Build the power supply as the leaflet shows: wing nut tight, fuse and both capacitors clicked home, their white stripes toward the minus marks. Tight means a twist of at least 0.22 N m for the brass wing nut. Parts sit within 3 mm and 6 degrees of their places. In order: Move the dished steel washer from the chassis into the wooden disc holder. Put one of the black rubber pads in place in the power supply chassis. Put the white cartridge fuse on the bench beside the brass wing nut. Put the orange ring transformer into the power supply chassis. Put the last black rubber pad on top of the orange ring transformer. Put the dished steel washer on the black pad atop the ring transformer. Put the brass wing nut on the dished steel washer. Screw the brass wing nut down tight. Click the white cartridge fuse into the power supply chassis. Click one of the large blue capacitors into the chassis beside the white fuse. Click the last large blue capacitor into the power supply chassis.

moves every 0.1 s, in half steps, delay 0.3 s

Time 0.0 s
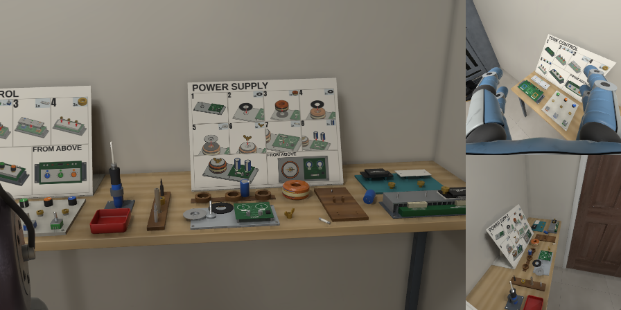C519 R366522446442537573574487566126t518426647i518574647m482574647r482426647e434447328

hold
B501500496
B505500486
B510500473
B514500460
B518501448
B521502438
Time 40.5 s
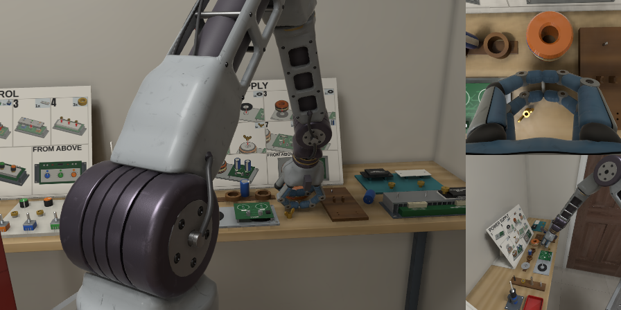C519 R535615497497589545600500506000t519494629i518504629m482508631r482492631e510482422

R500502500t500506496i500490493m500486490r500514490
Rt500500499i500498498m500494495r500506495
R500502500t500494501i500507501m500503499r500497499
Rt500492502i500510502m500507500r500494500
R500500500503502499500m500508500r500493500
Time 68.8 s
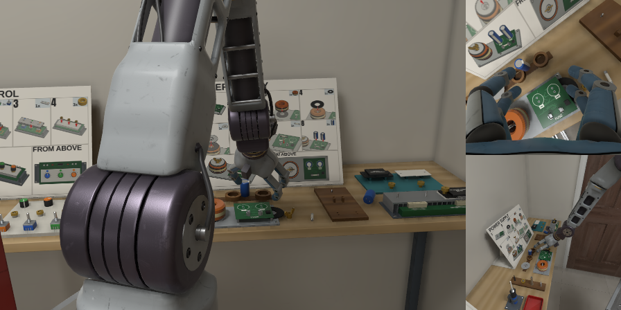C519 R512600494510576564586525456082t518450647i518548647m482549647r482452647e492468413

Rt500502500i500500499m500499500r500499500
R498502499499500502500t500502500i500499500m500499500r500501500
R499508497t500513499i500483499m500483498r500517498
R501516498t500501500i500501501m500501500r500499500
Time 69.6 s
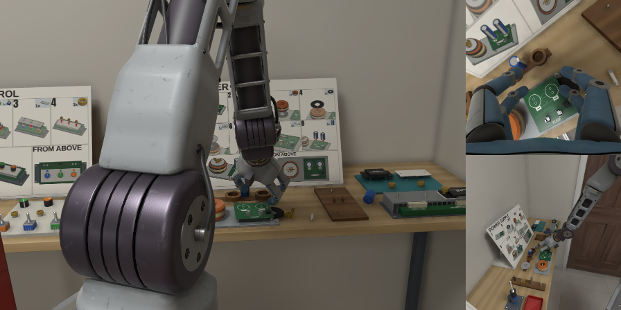C519 R513604494509577564586526456069t518456647i518541647m482540647r482459647e493470416

R500508500m500501500
R500506500
hold
R502502501
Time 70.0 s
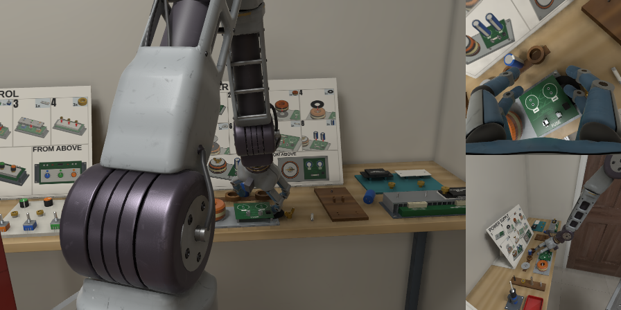C519 R513607494510577564586526456074t518455647i518545647m482545647r482455647e494472418

R505502503
R506502506
R508502507
R509504508m500502500
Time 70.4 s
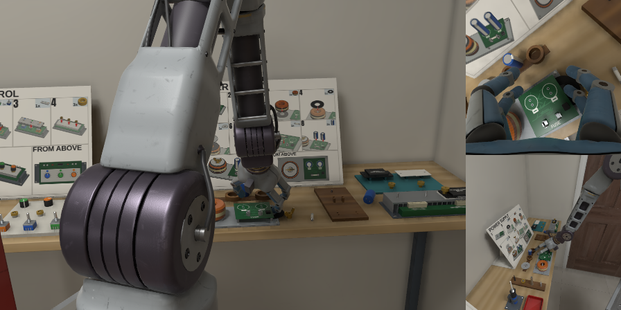C519 R513607494510577563586526455074t518455647i518545647m482544647r482455647e494473418

R510506510
R512506511m500502500
R513504514m500501500
R516504516
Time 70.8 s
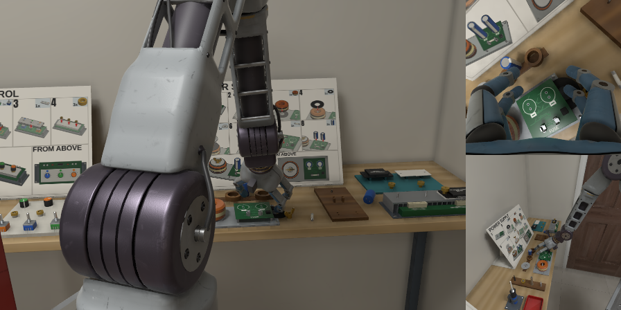C519 R515608495510577563586526455074t518455647i518545647m482545647r482455647e495474419

R520504521
R524502523
R525500524
R527500525
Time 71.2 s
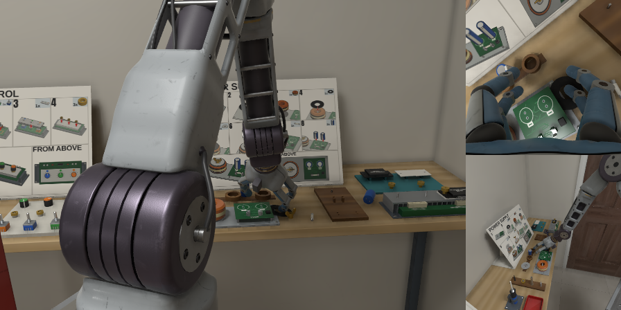C519 R518608499510577563586526455074t518455647i518545647m482545646r482455647e497476421

R525502521
R520502518
R514500512
R509500508
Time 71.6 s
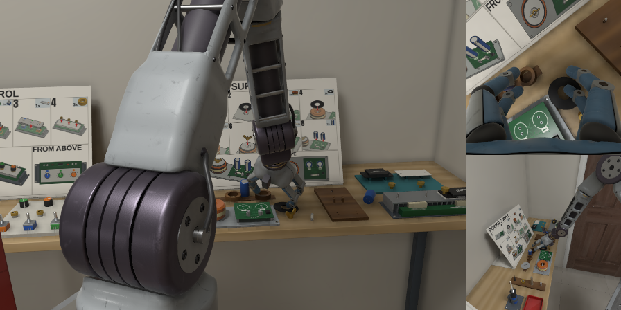C519 R524608504510577563586526455074t518455647i518545647m482544646r482455647e500478422

R504498505
R499494502
R498482499
R498474499
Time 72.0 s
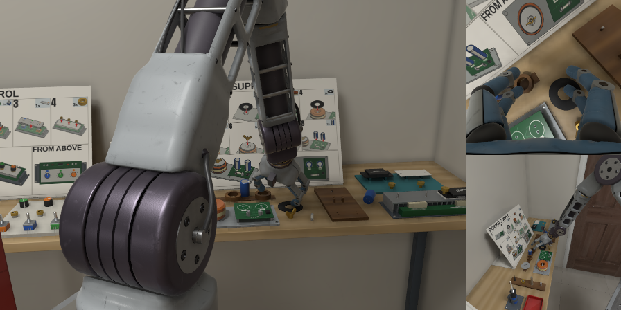C519 R526608506510577563586526455074t518455647i518545647m482544646r482455647e501479422

R498480499
hold
hold
R504490498489504496500t500502499i500499499m500498499r500502498
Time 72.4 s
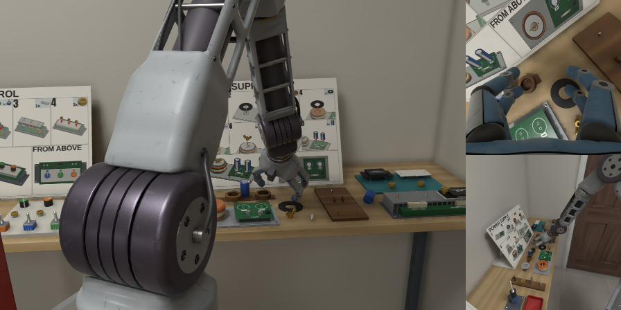C519 R526604506510577564586526456074t518455647i518545647m482545647r482455647e500476420

R506480494480510491500t500505495i500495495m500495495r500505495
R501482494478510494500t500506493i500492490m500495494r500505493
R504494493480508498500t500505493i500496493m500495493r500505493
R514496496482510494500t500504494i500497493m500496493r500504493
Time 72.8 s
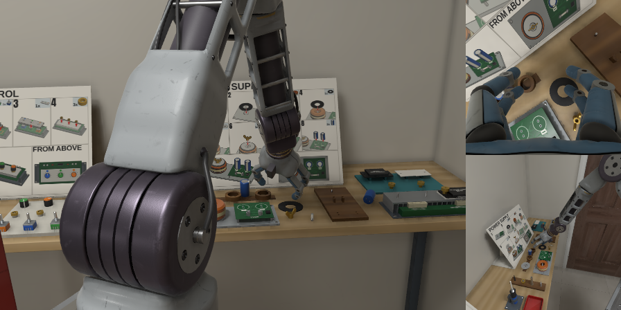C519 R526602505514580558585520451069t518458645i518543646m482543645r482458645e498474419

R507498495482508499500t500503496i500498496m500496494r500503495
R502498497483506502500t500502497
R503498495480508502500t500503502i500493499m500494499r500506499
R512500491470514508500t500498502i500500499m500500499r500500499
